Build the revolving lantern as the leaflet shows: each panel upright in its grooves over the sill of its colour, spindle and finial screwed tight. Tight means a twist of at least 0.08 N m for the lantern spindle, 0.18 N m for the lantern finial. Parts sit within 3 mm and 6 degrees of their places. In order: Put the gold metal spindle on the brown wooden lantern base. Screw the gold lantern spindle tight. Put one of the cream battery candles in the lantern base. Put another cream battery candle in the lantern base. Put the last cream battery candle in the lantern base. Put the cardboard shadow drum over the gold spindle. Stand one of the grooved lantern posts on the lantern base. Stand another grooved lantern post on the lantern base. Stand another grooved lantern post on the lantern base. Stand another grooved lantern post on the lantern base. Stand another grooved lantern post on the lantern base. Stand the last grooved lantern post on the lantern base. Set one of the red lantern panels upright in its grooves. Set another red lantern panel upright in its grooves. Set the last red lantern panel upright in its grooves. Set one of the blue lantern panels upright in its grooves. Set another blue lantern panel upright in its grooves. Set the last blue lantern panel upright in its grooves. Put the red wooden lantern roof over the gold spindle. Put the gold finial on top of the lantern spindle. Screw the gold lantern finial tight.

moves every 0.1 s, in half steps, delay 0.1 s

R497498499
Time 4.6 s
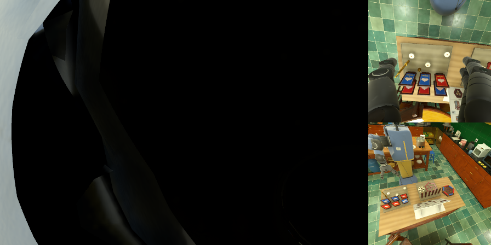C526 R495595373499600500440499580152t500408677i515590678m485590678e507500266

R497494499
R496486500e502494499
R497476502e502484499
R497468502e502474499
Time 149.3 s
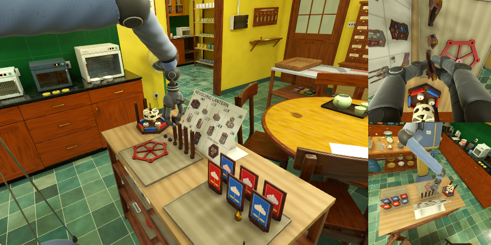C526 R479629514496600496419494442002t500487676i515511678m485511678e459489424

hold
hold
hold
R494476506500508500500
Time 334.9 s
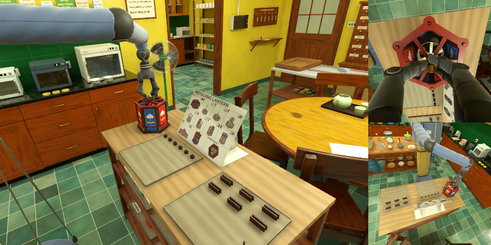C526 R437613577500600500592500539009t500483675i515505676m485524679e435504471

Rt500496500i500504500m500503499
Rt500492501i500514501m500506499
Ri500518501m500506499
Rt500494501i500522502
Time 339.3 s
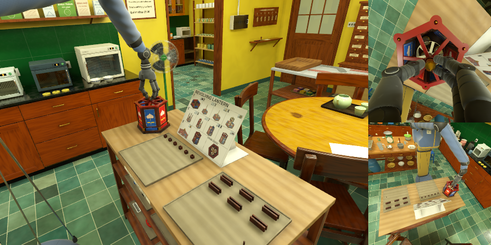C526 R438613577500600500589500454018t500478677i515518678m485520679e418463485

R497498499500584500500i500495500
R497498499500596500500i500495500
R497500499499600498500t500503499i500499500m500499500
R497500499499602498500t500511496i500494497m500492498
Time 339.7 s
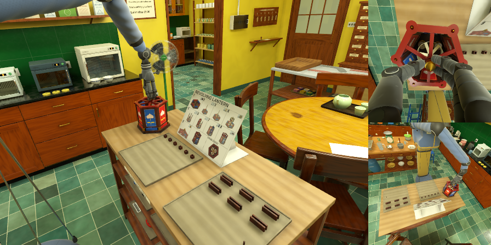C526 R439613577500600500544500410016t500478677i515512678m485520678e424469481

R497500499502602499500t500519492i500489494m500486495
R497498499502602499500t500521491i500486493m500483494
R497498499502602499500
R496498500500602500500m500483494
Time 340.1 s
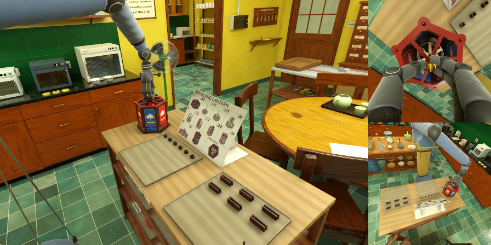C526 R439613577500600500470500405010t500482676i515510676m485519678e430479477

R496496500499600498500i500489496
R496498500501600497500m500482493
R496498500501602497500
R496498500502602499500
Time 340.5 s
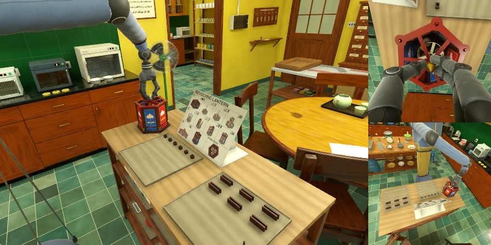C526 R440613576500600499418500443010t500482676i515510676m485520678e433488474

R497498502502602499500e502538499
R498498501501602497500
R497498502501602497500
R497498502501602497500
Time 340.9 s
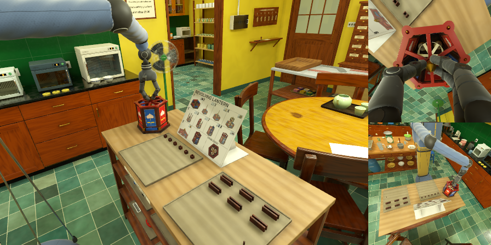C526 R439613576500600499401500515010t500482676i515510677m485520678e435496472

R498498501501602497500
R498498501501602497500
R498498501501602497500e496528500
R497498499501602497500
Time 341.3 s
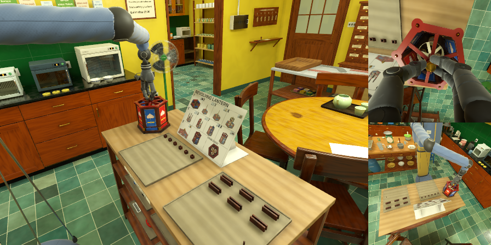C526 R439613576500600499446500584010t500482676i515509677m485520678e436504471

R499498498501602497500
R499498498501600497500m500480492
R499498498501598497500
R499498498501598497500e493514507
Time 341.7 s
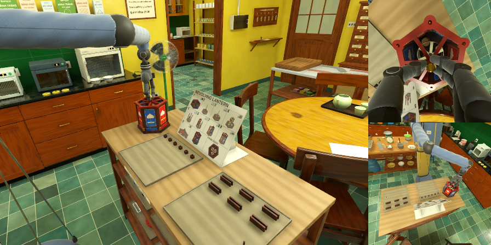C526 R438613576500600500517500598010t500482676i515509677m485520678e436509470

R499498498501598497500e492504510
R499498498499596498500e490496511
R499498498500582500500e493482511
R498498497502568499500t500513495i500493497m500485495e498466511
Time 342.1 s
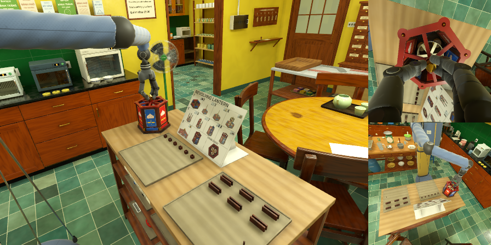C526 R438613576500600500577500564010t500482676i515509676m485520678e436511470

R498498497501550497500t500504499i500498500m500496499e495464510
R498498497499532498500t500499500i500501500m500501500e491472515
Rt500498500i500502500m500502500
R498498497500504500500t500497500i500503500m500503500
